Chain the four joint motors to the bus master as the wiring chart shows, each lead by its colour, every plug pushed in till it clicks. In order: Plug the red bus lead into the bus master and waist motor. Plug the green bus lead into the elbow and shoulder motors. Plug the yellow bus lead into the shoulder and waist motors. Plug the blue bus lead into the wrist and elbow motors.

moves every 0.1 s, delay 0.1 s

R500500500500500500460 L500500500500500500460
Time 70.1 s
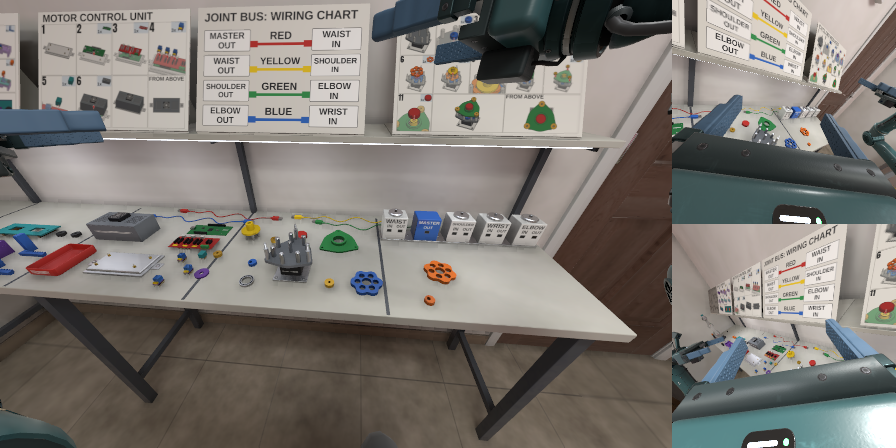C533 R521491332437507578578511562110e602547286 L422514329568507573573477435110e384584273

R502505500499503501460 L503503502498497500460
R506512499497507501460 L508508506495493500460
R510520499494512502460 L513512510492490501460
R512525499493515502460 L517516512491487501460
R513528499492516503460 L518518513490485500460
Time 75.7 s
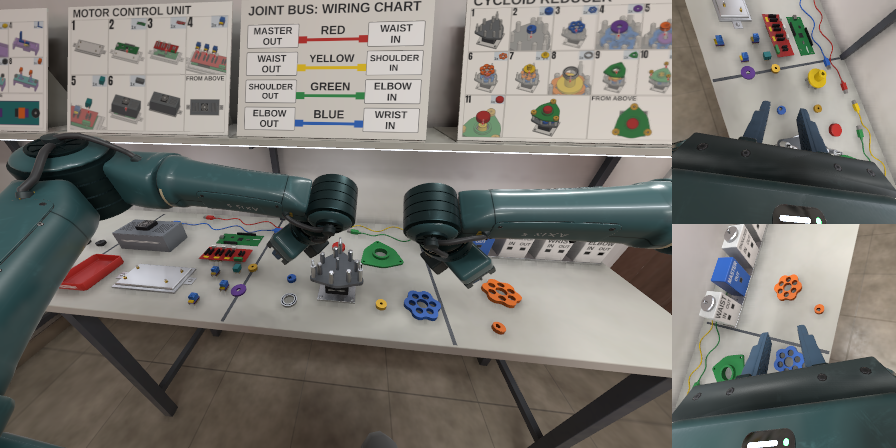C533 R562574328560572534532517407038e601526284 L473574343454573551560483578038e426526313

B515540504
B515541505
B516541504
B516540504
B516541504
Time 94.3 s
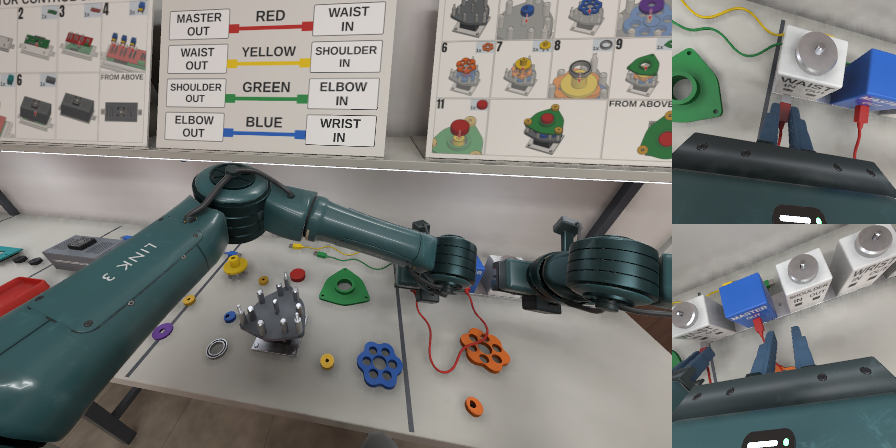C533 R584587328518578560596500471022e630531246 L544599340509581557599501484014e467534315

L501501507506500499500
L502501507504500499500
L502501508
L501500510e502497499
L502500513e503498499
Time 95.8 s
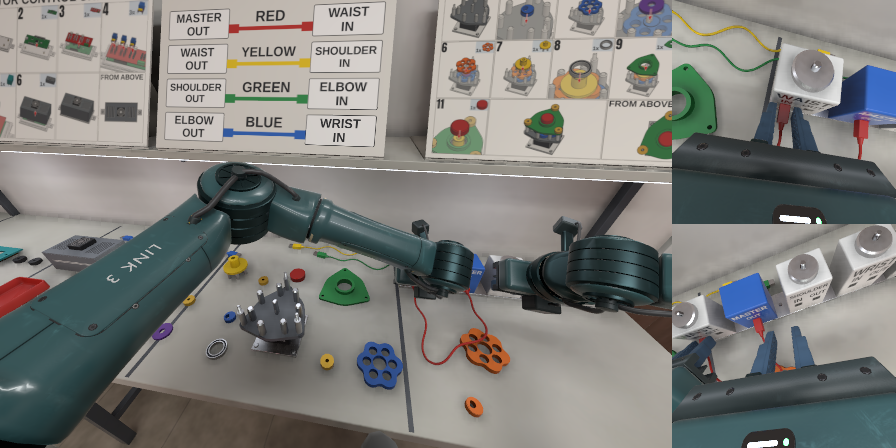C533 R584587328518578560596500471022e630531246 L545600345509577563599501484022e469534314

R500499501501501499500 L497485496500499500500
R501493509504506498500e494492512 L489481496501496499500
R502487519506510496500 L480482496501493499518
R502484528508514495500 L473483498502490500500
R503485531508516494500 L470483499502488500500
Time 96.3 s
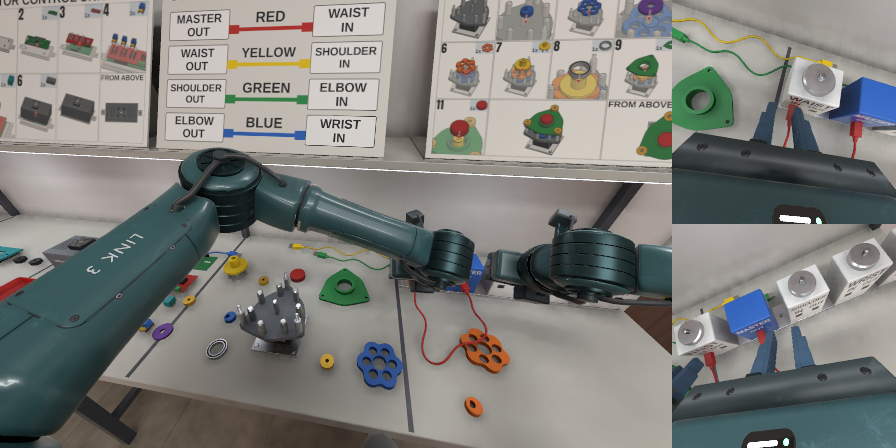C533 R585583333527573562593498462022e628528250 L539592344506576565600500491028e465530315

R503488533508517494500 L469486502502487500500
R502491534507518494500e472491540 L468489505502487500500
R501496533505518495500e468493540 L468492508502486500500
R501499532504518495500e465497539 L469494510502486500500
R500503531503519496500 L470496513501485500500
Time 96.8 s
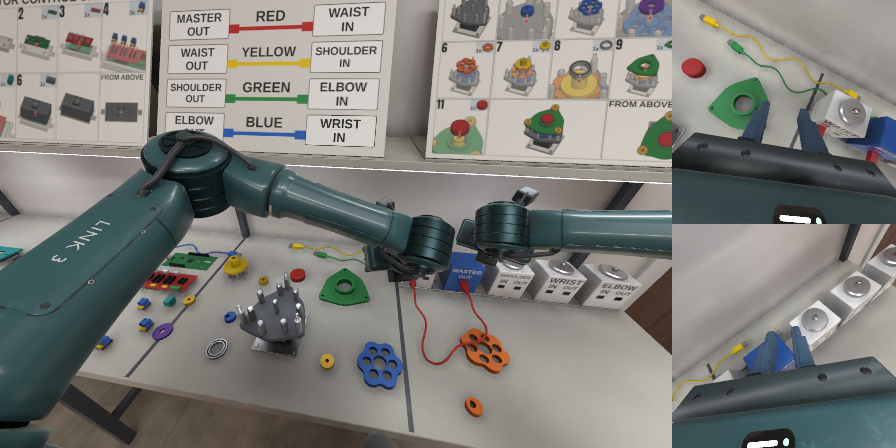C533 R586578350553562557576496435022e614524270 L523586346491573567599499515040e457525315

R499507530502519497500 L471498515501484500500
R498510527500519499500 L471499518501484499500
R497513524499519501500 L472501519501484499500
R496515520498519503500 L474502521501483500500
R495516516498518505500 L477502521500483500500
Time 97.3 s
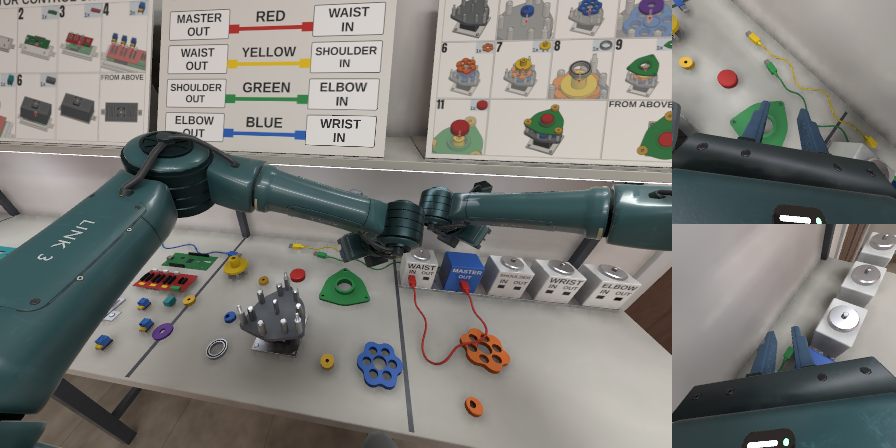C533 R586583364571560536548495413022e595529288 L508585354473573563591497542040e451525316

R495517511497517508500 L479502521500484499500
R495517507497516510500 L480503521500484499500
R496517504497515512500 L483505520499485499500
R496516502498514513500 L486506519499485499500
R496514499498512514500 L488507517498486499500
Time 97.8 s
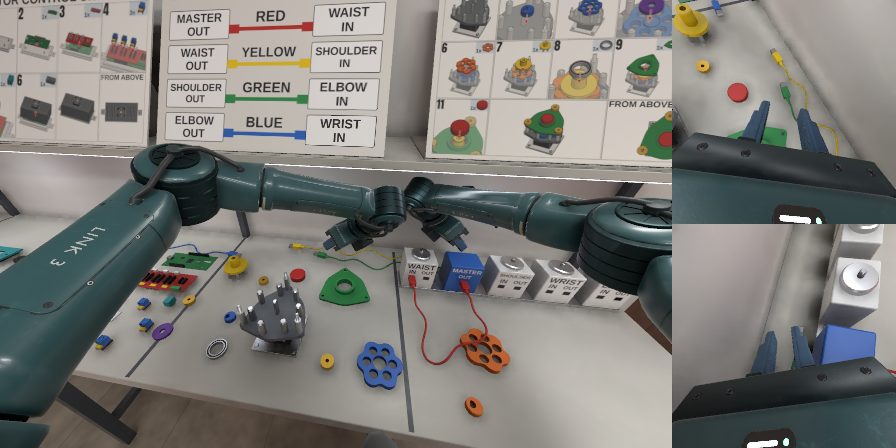C533 R583591369567574512521496402022e581538296 L497587365457574552575497566040e451529317

R496513497499511516500 L490507516498487499500
R497512497500510517500 L491508514498488498500
R498511496500510517500 L492510513498489498500
R499511496500510517500 L493510512498490498500
R499510496500509517500 L494511511498490498500
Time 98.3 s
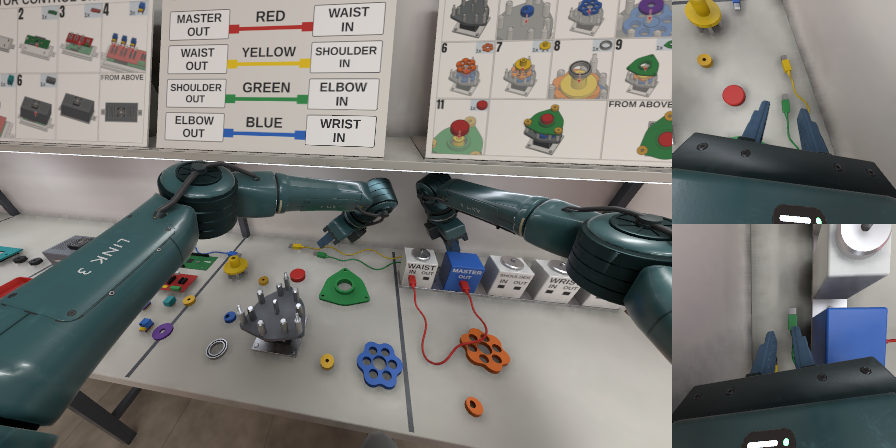C533 R581598367544590500503499400022e581542297 L492591373449577538558498582040e455535318

R499509496501508518500 L496513509498490498500
R500508495501508518500 L497514508498491498500
R501507496501507517500 L497514508498492498500
R500506497502507515500 L497513507499493498500
R500505498502506512500 L498511504499494499500
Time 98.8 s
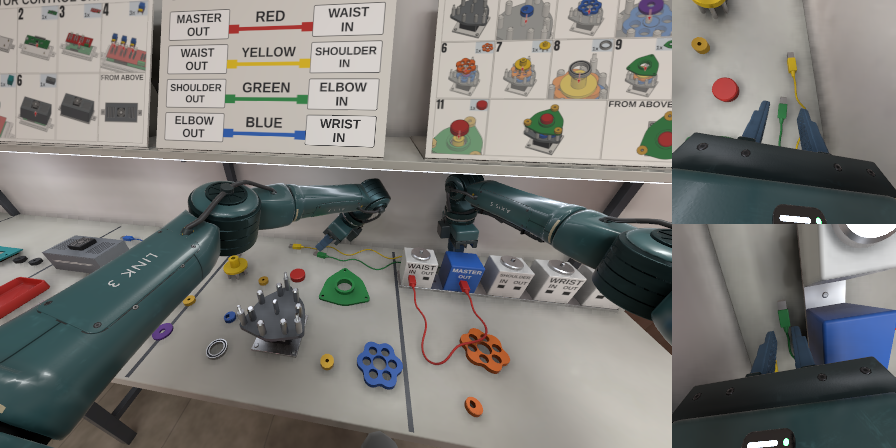C533 R581602366513599498489499401022e589546294 L490598378446580526543500590040e462541317

R500503498501504509500 L499508503499496499500
R501501499500502505500 L500505501499498499500
hold
R500500500
hold
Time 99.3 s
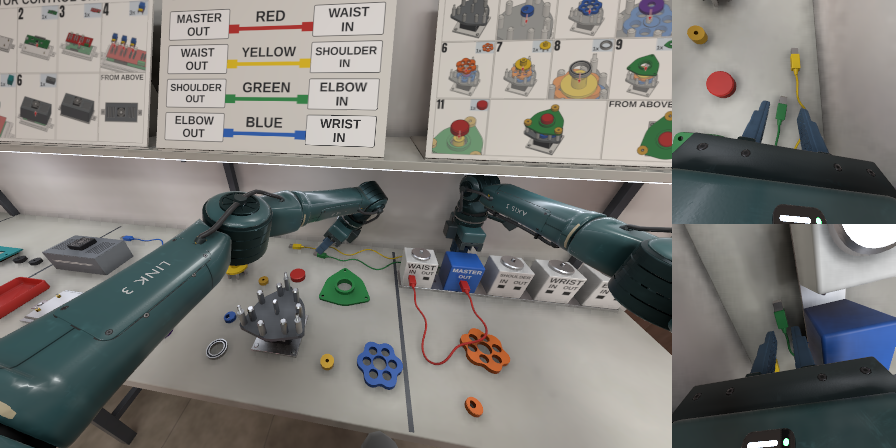C533 R581604365502600499484499401022e593548291 L490601379446581522538501592040e466545316

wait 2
R507505499 L499507501500499500487
R513509498501499501500 L499514501
R512511498 L500516500500499501500
R505508500 L500514500
R500507500 L500511500
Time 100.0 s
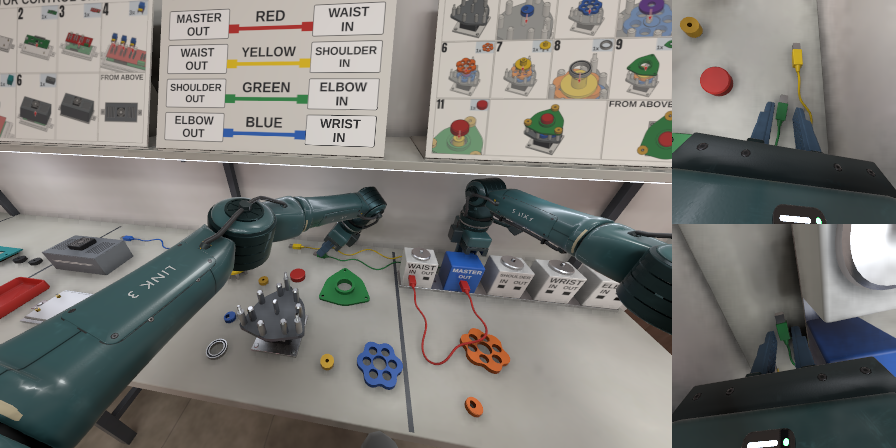C533 R585607364501600500485500401022e595549290 L489606379445581521537501593027e467548316

R500506500 L499509500
L500505500501500500500
L500502500
R500502500
R500502500500500500478 L500502500499500500473
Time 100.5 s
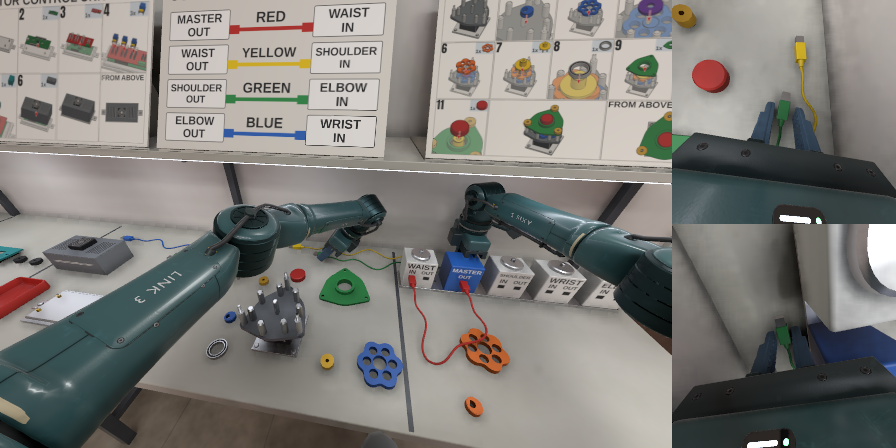C532 R585608364501600500485500401022e595550290 L489609379445580522537500593027e468550316

hold
hold
hold
hold
hold
